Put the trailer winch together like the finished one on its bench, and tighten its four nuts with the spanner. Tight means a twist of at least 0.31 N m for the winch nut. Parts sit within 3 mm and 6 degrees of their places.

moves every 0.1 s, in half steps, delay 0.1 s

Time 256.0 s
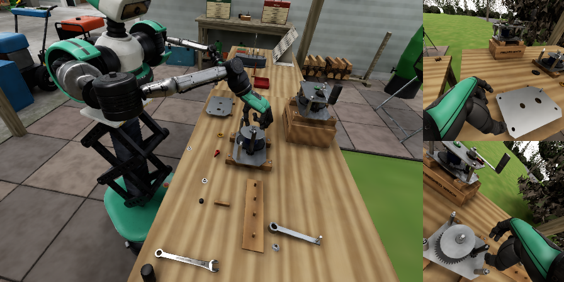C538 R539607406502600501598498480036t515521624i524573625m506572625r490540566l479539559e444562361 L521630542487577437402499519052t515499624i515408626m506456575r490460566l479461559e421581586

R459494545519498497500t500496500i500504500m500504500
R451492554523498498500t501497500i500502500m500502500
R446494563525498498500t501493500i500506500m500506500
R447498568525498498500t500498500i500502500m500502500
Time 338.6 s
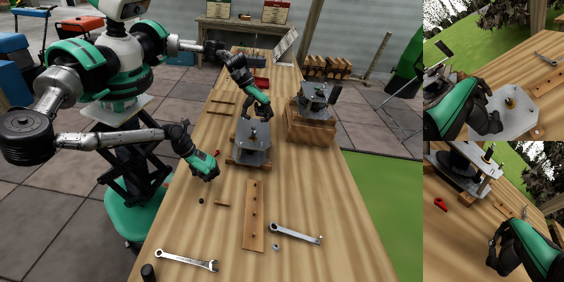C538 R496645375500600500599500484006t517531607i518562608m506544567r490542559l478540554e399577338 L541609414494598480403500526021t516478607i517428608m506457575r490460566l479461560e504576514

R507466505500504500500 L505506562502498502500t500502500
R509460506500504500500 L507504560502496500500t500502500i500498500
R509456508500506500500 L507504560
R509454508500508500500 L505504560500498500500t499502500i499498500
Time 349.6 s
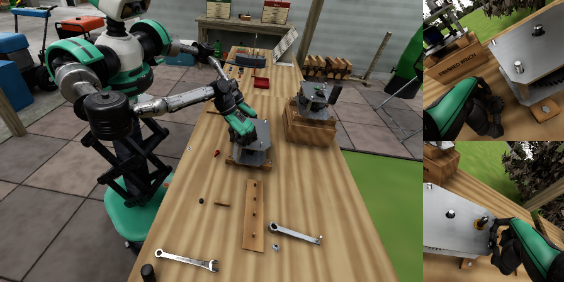C538 R528623396500600500588500453000t510537606i528559609m506544570r490542563l478540557e438571355 L545649456495598480402499519031t516485608i516421608m506457575r490460566l479461560e491590550

Rt505501499i495495497
Rt506502499i495495497
Rt506503498i495495497
Rt506503498
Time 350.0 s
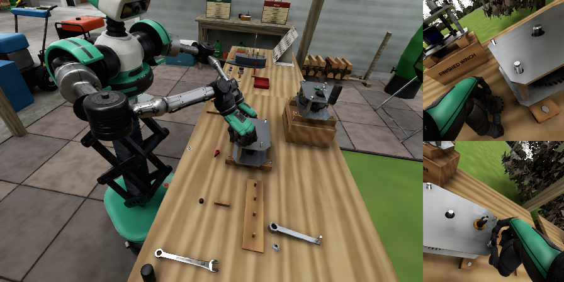C538 R528623396500600500588500453002t514535606i523561609m506544570r490542563l478540557e438571355 L545649455495598480402499519031t516485608i516421608m506457575r490460566l479461560e491590550

Rt505503498
Rt503497501i499500500
Rt502496501i499503500
Rt502495500i499505499
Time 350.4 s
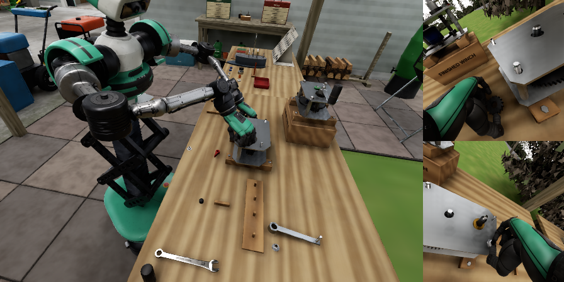C538 R527623396500600500588500452005t518533606i518562609m506544570r490542563l478540557e438571354 L544649455495598480402499519031t516485608i516421608m506457575r490460566l479461560e491590550

Rt498497500i501504499
Rt493499500i506502500
Rt489501500i511498500
Rt489502500i511496500
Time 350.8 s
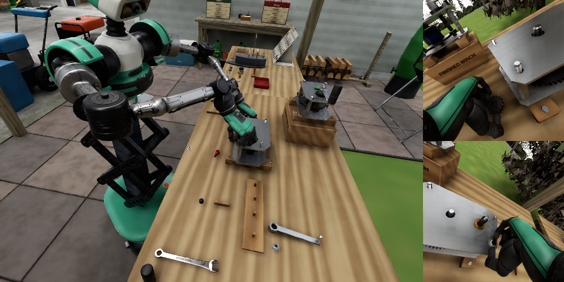C538 R527623396500600500588500453010t516530606i520566608m506544570r490542563l478540557e438571355 L544649455495598480402499519031t516485608i516421608m506457575r490460566l479461560e491590550

Rt493503500i506495500
Rt499505500i500494499
Rt504508499i496492498
Rt505508499i495492498
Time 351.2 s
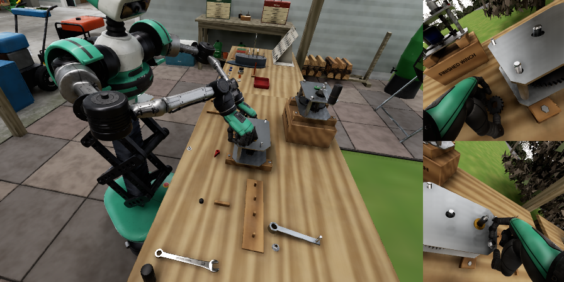C538 R527623396500600500588500453004t506533607i530560608m506544570r490542563l478540557e438571355 L544649455495598480402499519031t516485608i516421608m506457575r490460566l479461560e491590550

Rt505504499i496494498
Ri496495497
Rt504501499i495496497
Rt505501499i494496497
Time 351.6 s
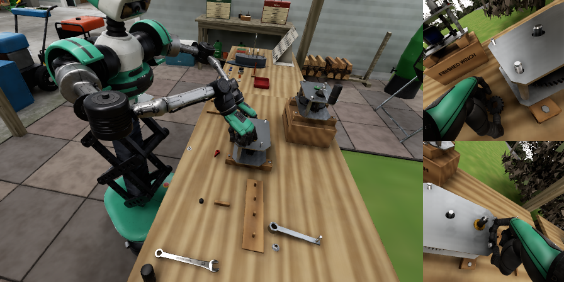C538 R528623396500600500588500453000t510537606i528559609m506544570r490542563l478540557e438571355 L545649455495598480402499519031t516485608i516421608m506457575r490460566l479461560e491590550

Rt506501498
Rt506502498i495495497
Rt506503498i496495497
Rt505503498
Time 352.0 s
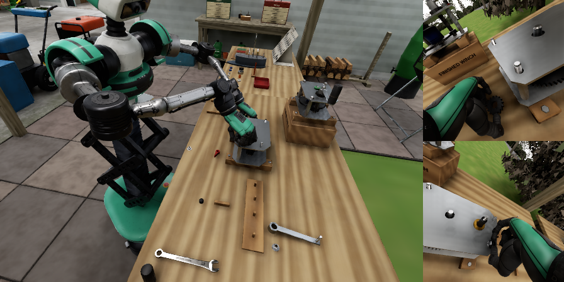C538 R528623396500600500588500452003t515535606i522561609m506544570r490542563l478540557e438571355 L545649455495598480402499519031t516485608i516421608m506457575r490460566l479461560e491590550

Rt504504498
Rt502496501i499502500
Rt502495501i499505499
Rt500495500
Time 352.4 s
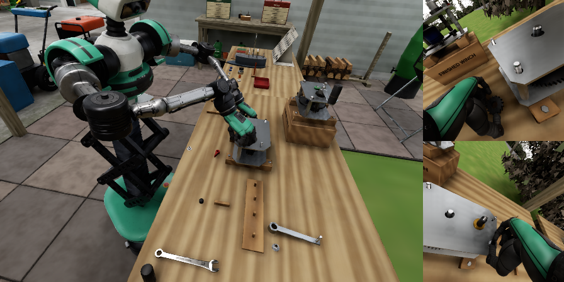C538 R528623396500600500588500453005t519533606i518562609m506544570r490542563l478540557e438571355 L545649455495598480402499519031t516485608i516421608m506457575r490460566l479461560e491590550

Rt495498500i504503500
R500500500t490500500i509499500
Rt487502501i511496500
Rt491503501i508495500
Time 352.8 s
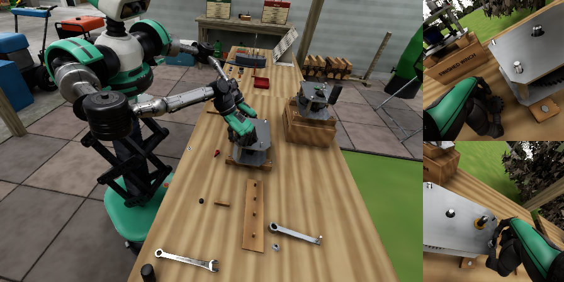C538 R527623396500600500588500453010t514530606i522566609m506544570r490542563l478540557e438571355 L544649455495598480402499519031t516485608i516421608m506457575r490460566l479461560e491590550

Rt497504500i503495499
Rt503507499i498493499
Rt505508498i495492498
Rt505505499
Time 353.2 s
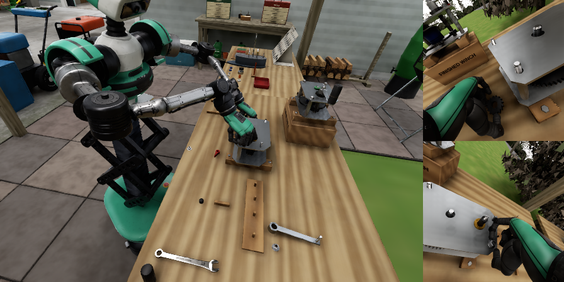C538 R528623396500600500588500453002t507534607i529560608m506544570r490542563l478540557e438571355 L544649455495598480402499519031t516485608i516421608m506457575r490460566l479461560e491590550

hold
Rt506503498i495495497
Rt506503497i494495496
Rt507503497i494495496
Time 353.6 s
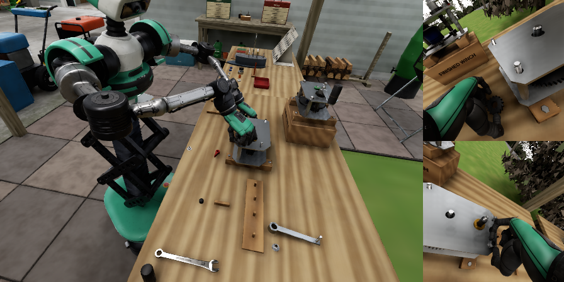C538 R528623396500600500588500453002t509535607i528560610m506544570r490542563l478540557e438571355 L545649455495598480402499519031t516485608i516421608m506457575r490460566l479461560e491590550

Rt507504497i495494496
Rt507505497i496494496
Rt506505497i497493496
Ri498493497
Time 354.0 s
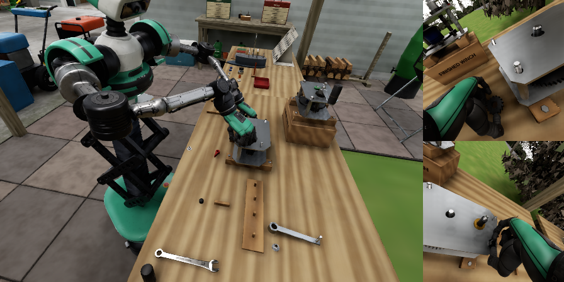C538 R527623396500600500588500453006t517533607i520562609m506544570r490542563l478540557e438571355 L544649455495598480402499519031t516485608i516421608m506457575r490460566l479461560e491590550

Rt502499500i499500500
Rt501498500i499503500
Rt501497500i499505500
Rt498498500i502504500
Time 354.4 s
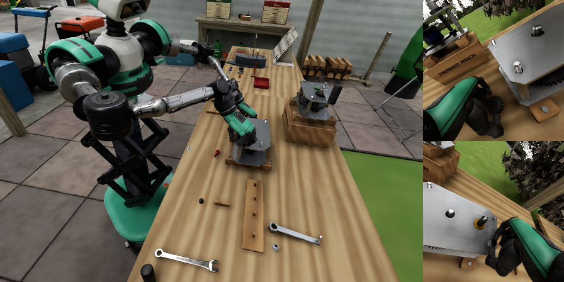C538 R527623396500600500588500453008t519531607i518563609m506544570r490542563l478540557e438571355 L544649455495598480402499519031t516485608i516421608m506457575r490460566l479461560e491590550

Rt492499500i507501500
Rt488501500i511497500
Rt488502500i510495500
Rt494504500i505495499
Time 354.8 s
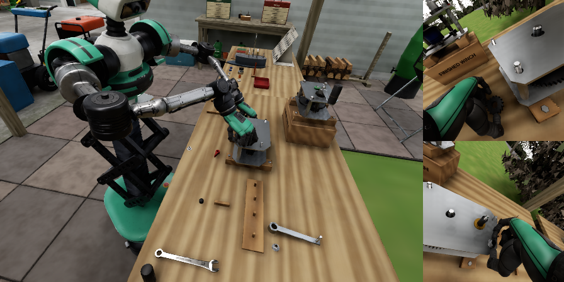C538 R527623396500600500588500453010t511530607i525565609m506544570r490542563l478540557e438571355 L544649455495598480402499519031t516485608i516421608m506457575r490460566l479461560e491590550

Rt501506499i499493498
Rt505508498i496492497
Rt506506499i495493498
hold
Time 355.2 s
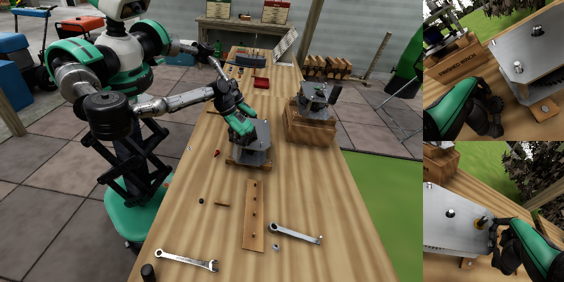C538 R528623396500600500588500453001t508536606i529559608m506544570r490542563l478540557e438571355 L545649455495598480402499519031t516485608i516421608m506457575r490460566l479461560e491590550

Rt504502499i496495497
Rt505501499i496496497
Rt506501499i495496497
Rt507501499i495495497
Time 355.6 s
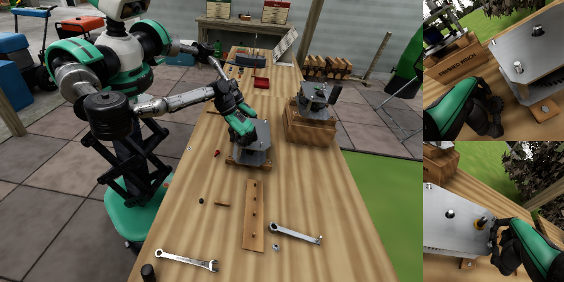C538 R528623396500600500588500452001t511537606i525560609m506544570r490542563l478540557e438571355 L545649455495598480402499519031t516485608i516421608m506457575r490460566l479461560e491590550

Ri495495497
Rt506503498i496495497
Rt506503498
Rt503497500i499501499
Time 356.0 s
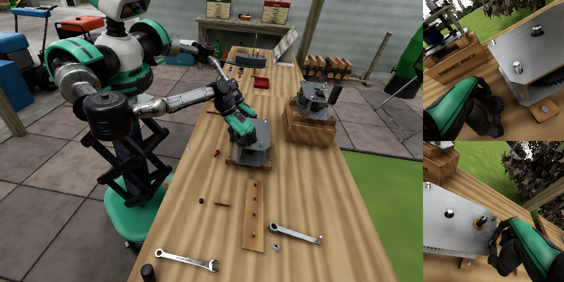C538 R528623396500600500588500452003t516535607i519561609m506544570r490542563l478540557e438571355 L545649455495598480402499519031t516485608i516421608m506457575r490460566l479461560e491590550

Rt502496500i499503499
Rt501495500i499505499
Rt499497500i500504500
Rt494498500i505502500
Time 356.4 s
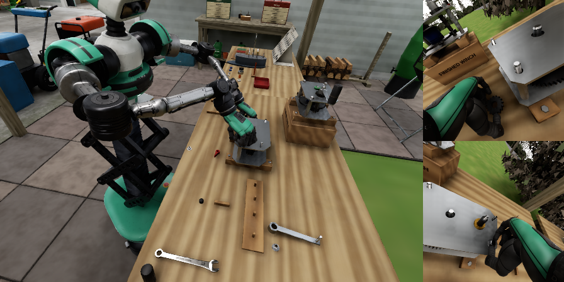C538 R527623396500600500588500453009t519530606i517565608m506544570r490542563l478540557e438571355 L544649456495598480402499519031t516485608i516421608m506457575r490460566l479461560e491590550

Rt490501500i510499500
Rt488502500i511496500
Rt492503500i507495500
Rt498505500i502494499
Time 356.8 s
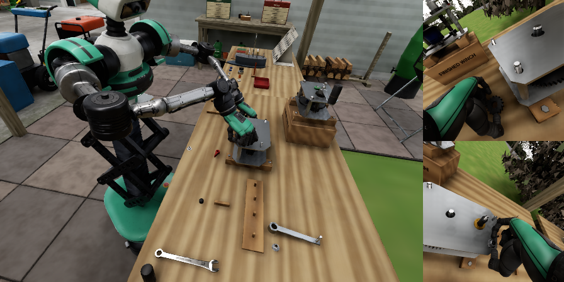C538 R527623396500600500588500453009t509530606i527564608m506544570r490542563l478540557e438571355 L544649455495598480402499519031t516485608i516421608m506457575r490460566l479461560e491590550

Rt503507499i497493498
Rt505508499i495492498
Rt505505499i495494498
Rt504502500
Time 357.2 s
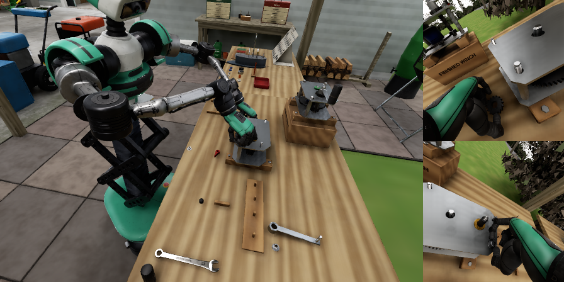C538 R528623396500600500588500453000t509537606i529559608m506544570r490542563l478540557e438571355 L545649455495598480402499519031t516485608i516421608m506457575r490460566l479461560e491590550

Rt505501499i496495497
Rt505501499i495495497
Rt506501498i495495497
Rt506502498i495495497
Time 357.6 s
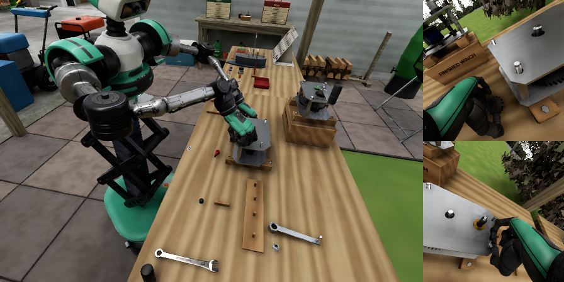C538 R528623396500600500588500453001t511536607i526560609m506544570r490542563l478540557e438571355 L545649455495598480402499519031t516485608i516421608m506457575r490460566l479461560e491590550

Rt506503498i495495497
Rt506504498
hold
Rt503497500i500502499
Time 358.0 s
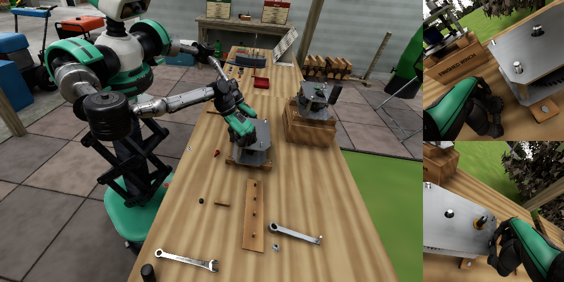C538 R528623396500600500588500452003t517534606i518561609m506544570r490542563l478540557e438571355 L545649455495598480402499519031t516485608i516421608m506457575r490460566l479461560e491590550

Rt502495500i500505499
hold
Rt496497500i503503500
Rt491500500i508500500
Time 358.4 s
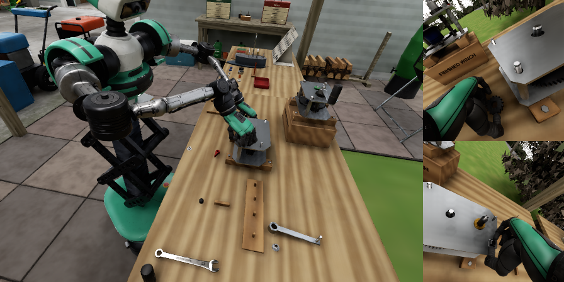C538 R527623396500600500588500453009t520530606i518565608m506544570r490542563l478540557e438571355 L544649455495598480402499519031t516485608i516421608m506457575r490460566l479461560e491590550

Rt488502500i511497500
Rt489502500i509496500
Rt495504500i503495500
Rt501506500i498493499
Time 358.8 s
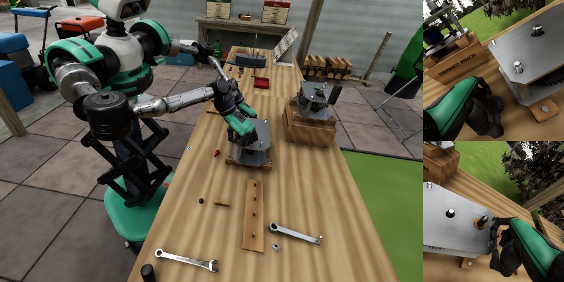C538 R527623396500600500588500453007t507531606i529563608m506544570r490542563l478540557e438571355 L544649455495598480402499519031t516485608i516421608m506457575r490460566l479461560e491590550

Rt505508499i495492498
Rt506506499
hold
Rt504502499i496495497
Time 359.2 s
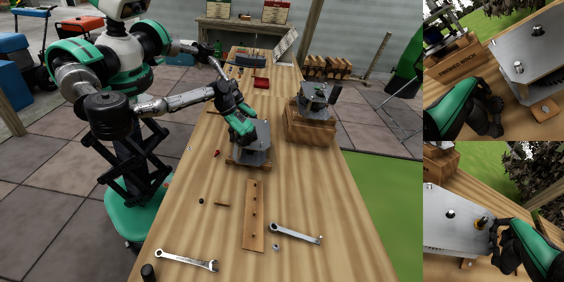C538 R528623396500600500588500453000t509537606i528559609m506544570r490542563l478540557e438571355 L545649456495598480402499519031t516485608i516421608m506457575r490460566l479461560e491590550

Rt505502499i495495497
Rt506501498i495495497
Rt506502498i495495497
Rt506503498i495495497
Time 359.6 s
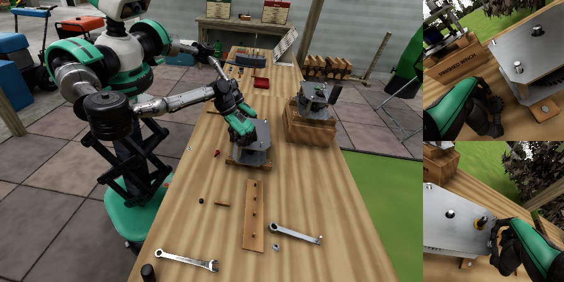C538 R528623396500600500588500453002t512535607i525560609m506544570r490542563l478540557e438571355 L545649455495598480402499519031t516485608i516421608m506457575r490460566l479461560e491590550

Rt506503498i496495497
Rt506504498
Rt503497500i499501499
Rt502496500i499504499
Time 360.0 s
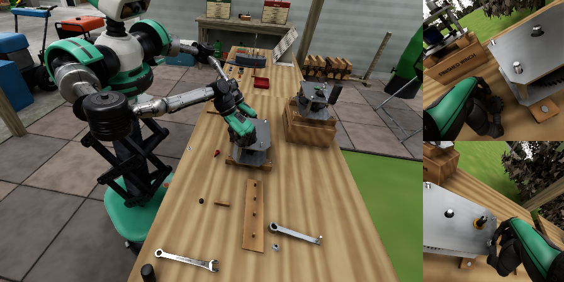C538 R528623395500600500588500452003t517534606i518561609m506544570r490542563l478540557e438571354 L544649455495598480402499519031t516485608i516421608m506457575r490460566l479461560e491590550

Rt502495501i499505500
Rt498497500i501504500
Rt493499500i506501500
Rt488501500i510498500
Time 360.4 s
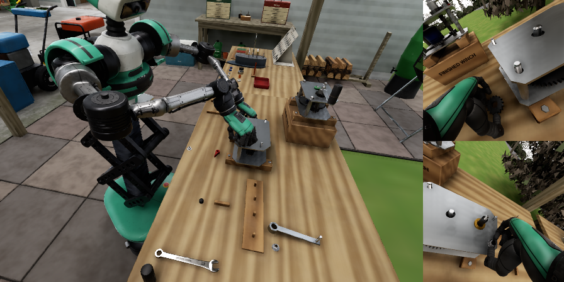C538 R527623396500600500588500453011t519529606i518566609m506544570r490542563l478540557e438571355 L544649456495598480402499519031t516485608i516421608m506457575r490460566l479461560e491590550

Rt488502501i510496500
Rt493504500i506495499
Rt500506499i501494499
Rt504508498i496492498
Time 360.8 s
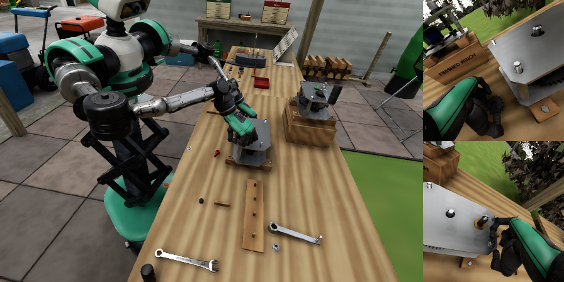C538 R527623396500600500588500453005t506532607i530561608m506544570r490542563l478540557e438571355 L544649455495598480402499519031t516485608i516421608m506457575r490460566l479461560e491590550

Rt505508498i495492498
Rt504504500i496495499
Rt503501500i497497499
Rt505500499i497498498
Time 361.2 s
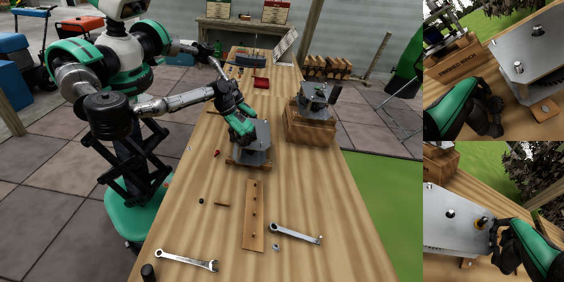C538 R528623396500600500588500453000t509538606i527557608m506544570r490542563l478540557e438571355 L545649455495598480402499519031t516485608i516421608m506457575r490460566l479461560e491590550

Rt505500499i496498498
Rt506501499i496498498
Rt506501499i496497498
Rt506502499i496497498
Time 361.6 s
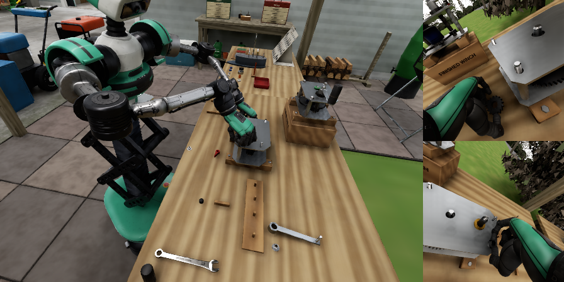C538 R528623396500600500588500453001t514536606i522559608m506544570r490542563l478540557e438571355 L545649455495598480402499519031t516485608i516421608m506457575r490460566l479461560e491590550

hold
Rt504503498
Rt502496501i499504501
Rt501494501i499507501
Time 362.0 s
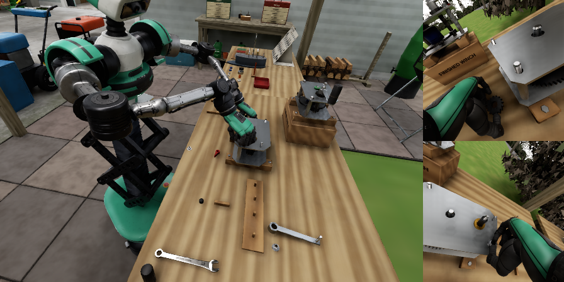C538 R528623396500600500588500453002t518535606i518559608m506544570r490542563l478540557e438571355 L544649455495598480402499519031t516485608i516421608m506457575r490460566l479461560e491590550

Rt499495501
Rt495497500i504504500
Rt490500500i509500500
R500500500t488502500i511497500
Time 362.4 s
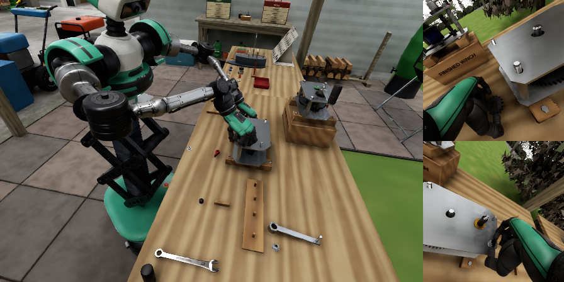C538 R527623396500600500588500453010t518529607i519566609m506544570r490542563l478540557e438571355 L544649455495598480402499519031t516485608i516421608m506457575r490460566l479461560e491590550

Rt491503500i508495500
Rt497505500i503494499
Rt502507499i497493498
Rt505508499i495492498
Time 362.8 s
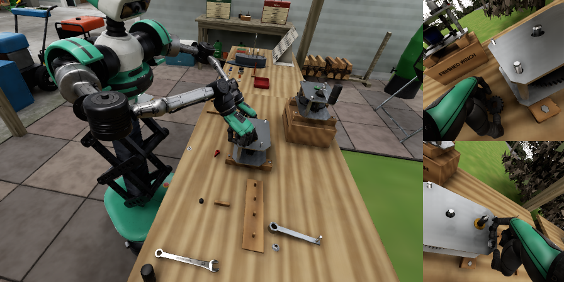C538 R527624396500600500588500453005t506533607i530561608m506544570r490542563l478540557e438571355 L544649455495598480402499519031t516485608i516421608m506457575r490460566l479461560e491590550

Rt505505499
Rt505503499i496494497
Rt504501499i495495497
Rt505501499i495496497
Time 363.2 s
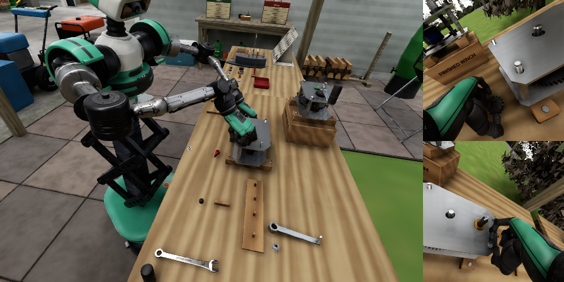C538 R528623396500600500588500453000t509538606i528559609m506544570r490542563l478540557e438571355 L545649455495598480402499519031t516485608i516421608m506457575r490460566l479461560e491590550

Rt506501498i495496496
Rt506502498i495495496
Rt506502498i495495497
Rt506503498
